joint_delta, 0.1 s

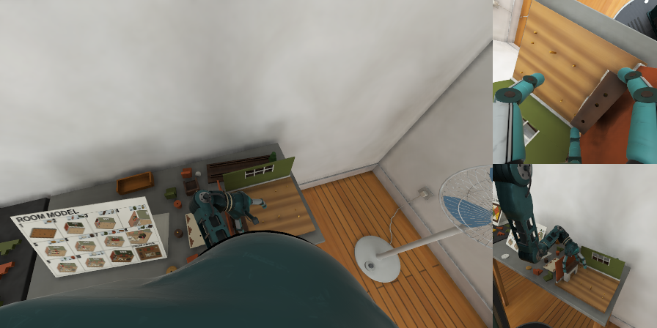R joints -42 2 93 -62 -103 -88, 389 80 135, 19 -32 -93, -46 81 -37, 135, tips 0 -63 155, 71 41 152, -72 41 152. Torso joints 838. Base. Camera 98 17 921, 54 13 -83, 24 -97 0

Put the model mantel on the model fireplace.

R497502498500498502486t500500500i478488505m521488505 B500500500
